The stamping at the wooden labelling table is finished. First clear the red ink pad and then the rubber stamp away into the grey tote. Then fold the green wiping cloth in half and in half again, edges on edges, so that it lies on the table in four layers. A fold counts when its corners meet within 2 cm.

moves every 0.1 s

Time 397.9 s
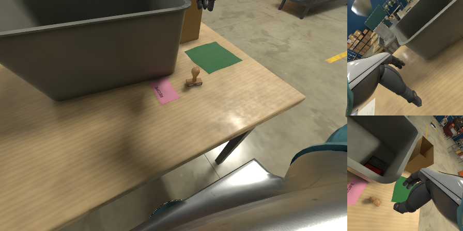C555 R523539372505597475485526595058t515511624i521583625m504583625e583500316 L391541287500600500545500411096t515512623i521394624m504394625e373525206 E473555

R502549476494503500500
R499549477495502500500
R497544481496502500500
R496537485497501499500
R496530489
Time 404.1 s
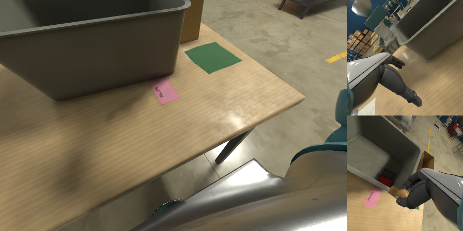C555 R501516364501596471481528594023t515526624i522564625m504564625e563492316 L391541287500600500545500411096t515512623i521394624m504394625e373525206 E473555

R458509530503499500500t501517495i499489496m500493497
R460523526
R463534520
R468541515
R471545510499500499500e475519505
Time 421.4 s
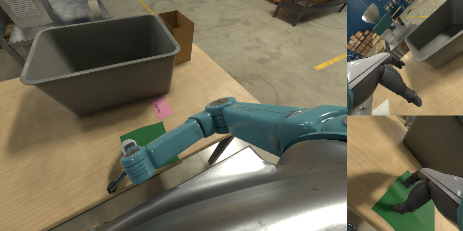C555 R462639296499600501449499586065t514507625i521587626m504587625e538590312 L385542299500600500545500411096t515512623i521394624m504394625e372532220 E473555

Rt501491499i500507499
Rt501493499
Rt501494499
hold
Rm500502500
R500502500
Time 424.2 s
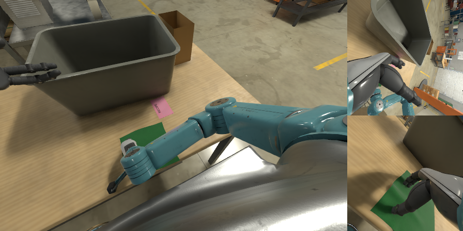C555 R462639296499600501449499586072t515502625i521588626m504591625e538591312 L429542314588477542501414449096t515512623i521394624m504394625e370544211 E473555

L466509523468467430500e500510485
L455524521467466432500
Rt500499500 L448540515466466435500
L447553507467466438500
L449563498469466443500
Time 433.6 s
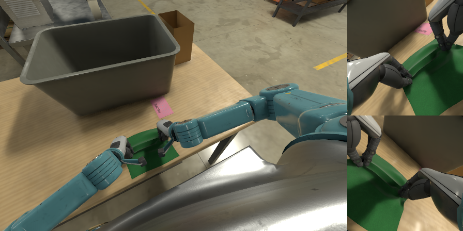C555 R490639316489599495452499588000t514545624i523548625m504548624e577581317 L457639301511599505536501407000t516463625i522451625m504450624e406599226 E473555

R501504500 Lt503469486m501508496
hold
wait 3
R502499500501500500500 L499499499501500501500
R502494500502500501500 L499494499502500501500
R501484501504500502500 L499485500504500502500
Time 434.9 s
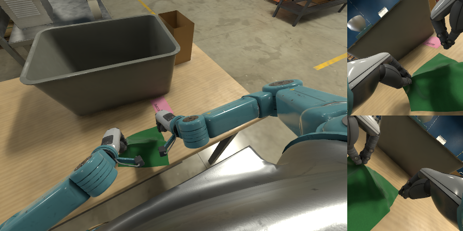C555 R488622319481597512452480586000t512549623i521547625m502548624e578578319 L454622304503597522535520408000t514462625i520450625m504453624e404597227 E473555

R485475520511500505500 L486475520511500506500
R482479523510500505500 L483480524510500505500e490489508
R480487527508500504500t502503499i499496498m501499500 L480487527509500504500
R479493529507500503500t502504498i499495498m500499500 L479493529507500503500
R478498530505500502500t501500499i500498499m499501500 L478498529505500502500
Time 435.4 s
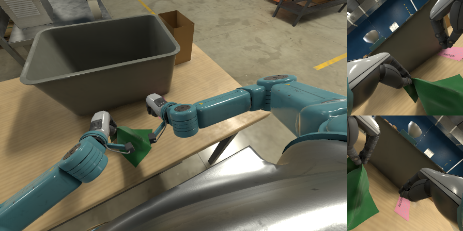C555 R480613331474593527454464581000t514546623i522551626m504549625e573576322 L446613315496593537533536413000t514462625i520450625m504453624e400593231 E473555

R478501530505500502500t501498500i500499500m499502501e486497506 L478501530504500502500t503484494
R478502530504500503500t501499500 L477503530504500502500t503481493i500515494m501502499
R478503529504500502500t501500500 L478502530504501502500t503478491i499517492m501503498e495492507
R480502526503500502500t500499500i500499500 L480502526504500501500t504475490i500518492e496493507
R483502522503499502500t500498500 L483501522504500501500t505472488i501520491m500504498
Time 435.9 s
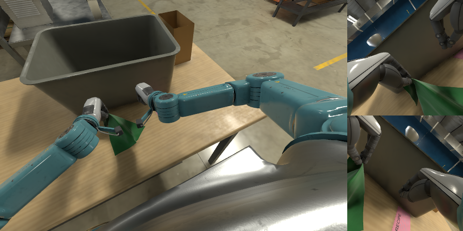C555 R467614348471589534456456578000t513545623i522551626m503550625e565576324 L433614333492589544531544416000t515462625i521451625m505452624e397589234 E473555

R488501518i501500500m499502501 L488501517503500501500t504470487i497521490m500506497
R491501513502500501500 L491501514502500501500t504473488i497518491m500506497
R494501509 L493501509t506471487i497518491m501507496
R496501505t500500499 L495501505
R498500502 Lt505478491i498512494m500506497
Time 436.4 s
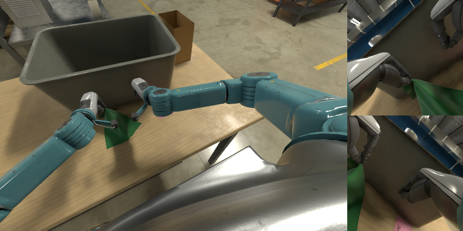C555 R462614355470588537456453577000t513544623i523549625m502551626e561576325 L428614339491588547531547417000t512460624i521455624m505451624e398588236 E473555

L500500501501500500500t504486495i499508497m499503499
Rt501501500i500501500m501499499 Li499507497
Rt501501500
Lt504486495
hold
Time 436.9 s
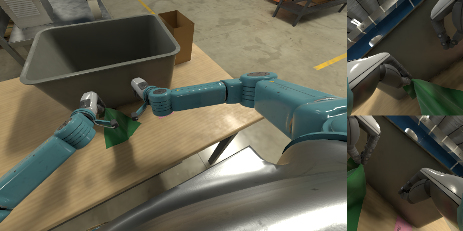C555 R462614355470588537456453577000t512543622i522548625m503551626e561576325 L428614340491588548531548418000t512461624i522455624m504450625e398588236 E473555

hold
hold
hold
R502500499499498498500t501498500i501505502m500501500 L500501499499502501500
R504500497496496496500t501489501i501513503m499509501 L500501499498505501500
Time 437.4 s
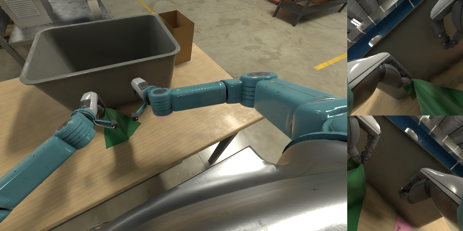C555 R463614355470589536455454577000t512543622i523548625m503552626e561575325 L428614340491588547530547417000t512461624i522455624m504450625e397588236 E473555

R506499494494494493500t501481501i502520503m500516501 L500500500497508501500
R507498492492493491500t501481501i500520501m501515500e506482508 L500500500496510501500
R509499492491492489500m501511499e506479509 L500500500495511502500
R510499491490491488500t501495500i499510498e505479509 L500501500495512502500
R511500491489490488500i499503498m500502500e505480508 L501501500495512502500
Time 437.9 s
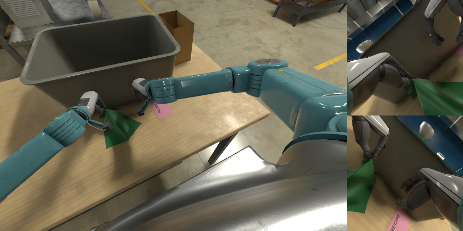C555 R467614351482596519439474575032t514523623i523570627m504569625e564567329 L429615339497591542513542410000t512461624i522455624m504450625e392582236 E473555

R511500490489490488500t501501501e503480507 L500500499494512502500
R510500490490490488500 L501501499494513502500
R509500490491488489500 L500501500494513502500
R506501490493486492500i499499500 L500501500494512502500
R503502490495484494500t501501500 L501500500495512502500t505483494i498508496m501505498
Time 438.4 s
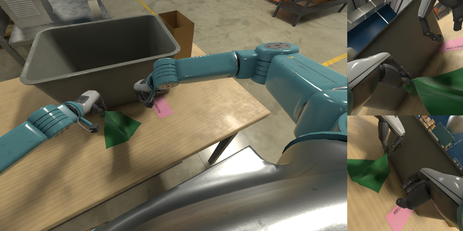C555 R473615344499600501422499562031t514524624i522570626m504570626e565559331 L429615339501595532491532406000t512461624i522455624m504450625e387573239 E473555

R501503491498482496500 L501501499495513502500t505486495i498507497m500504498
R500503491499482497500 L500501499495513502500
R500503490499482497500 L500501500494512502500m500504498
R500503491499481497500 L501500500494512502500
R499504491499481498500 L501500500494513502500e498478512
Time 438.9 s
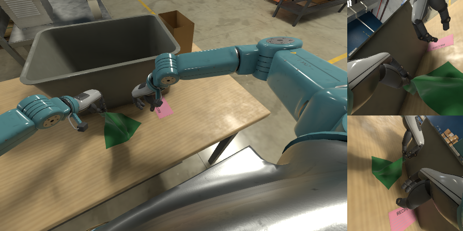C555 R473616339506600500406506533030t515524624i521569626m504570626e565556332 L430616338503597522468522408000t511460624i521455624m504449625e385563243 E473555

R499504490499482498500 L501501500495513502500
R499504490499482498500 L500501500495512503500
R499503491499482498500e494495502 L501501499494512502500
R499504491499481498500 L501501499494512502500
R499504491499481499500 L501501500495512502500t505487496
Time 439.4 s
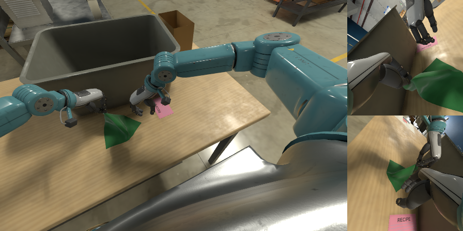C555 R473618334510600501400510500030t515524624i521569626m504570626e563554333 L430616337503599512448512416000t511460624i521455624m504449625e386556248 E473555

R498504492499482501500 L501501500494513502500
R497505493498482502500 L502501500494513502500
R496505493498481502500 L502501500495511502500
R496505493499481502500 L501501499496509502500
R497505493499482502500 L501500499497507502500
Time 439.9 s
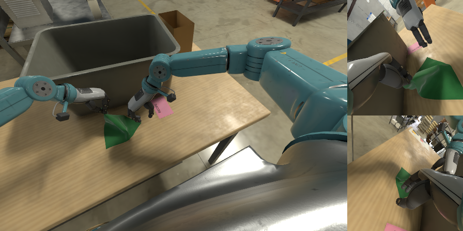C555 R471620330507600501406507466030t515524624i521569626m504570626e559557332 L430617337501600502431502428000t511460624i521455624m504449625e390556253 E473555

R497504493499482503500 L501500500498506501500
R497505492499481502500 L500501500499504501500
R496505493499482502500 L500501500499502501500
R496504494499484502500e488503499
R497504495499486502500 L500500500
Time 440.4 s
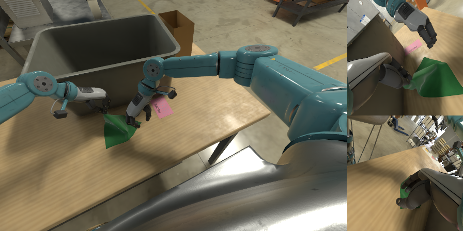C555 R469623327502600500420502440030t515524624i521569626m504570626e554561332 L431617337499600500427500432000t511460624i521455624m504449625e392556255 E473555

R498503497500489501500
R499503497500492501500
R499501498500495501500
R500500498500497500500
R500500499500498500500
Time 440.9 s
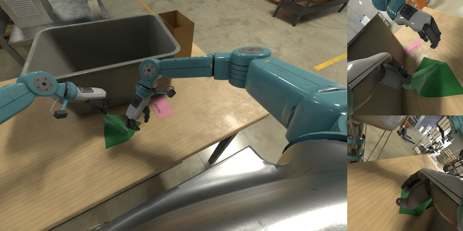C555 R468624325500600500431500428030t515524624i521569626m504570626e550562331 L431617337499600500427499432000t511460624i521455624m504449625e392556255 E473555

hold
hold
hold
R495501499t500502499i500497499m501498499
R489502498t500507499i500494499m501497499
R481503496t500502500i500498500m500499500
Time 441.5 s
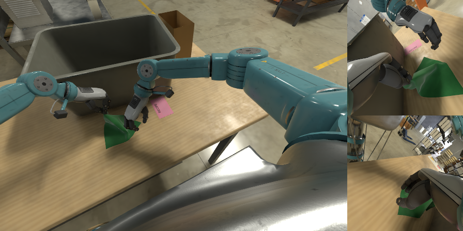C555 R466624325500600500432500427026t515526624i521567625m504568625e548562331 L431617337499600500427499432000t511460624i521455624m504449625e392556255 E473555

R475505495t500506499i500496499m500498499
R473506494t500498500i500502500m500500501
R474508494
R477513495t500497501m500500501
R482519496
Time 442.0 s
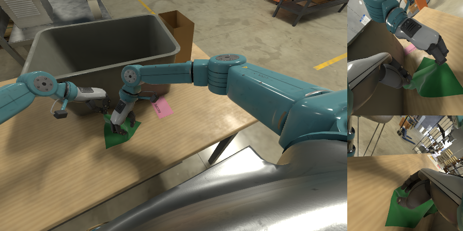C555 R453628322500600500432500427025t515527624i521567625m504567626e535565327 L431617337499600500427499432000t511460624i521455624m504449625e392556255 E473555

R490520498
R496518500e492505495
R499513501
R500509500
R500506499
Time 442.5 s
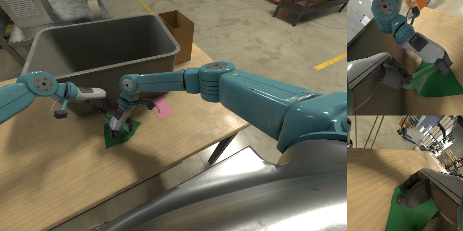C555 R450636322500600500432500427025t515527624i521567625m504567626e530569325 L431617337499600500427499432000t511460624i521455624m504449625e392556255 E473555

R500502500
hold
hold
hold
R500502500
R500505500
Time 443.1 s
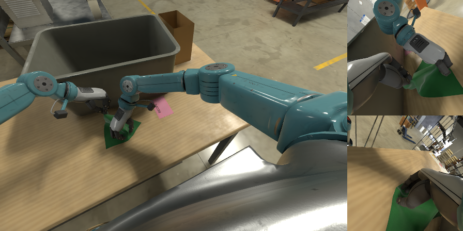C555 R450637322500600500431500427025t515527624i521567625m504567626e530569324 L431617337499600500427499432000t511460624i521455624m504449625e392557255 E473555

R500507500
R500507500
R501506500
Rm500501500
hold
R501505500
Rt499500500m500501500
Ri500500501
hold
Ri500501501
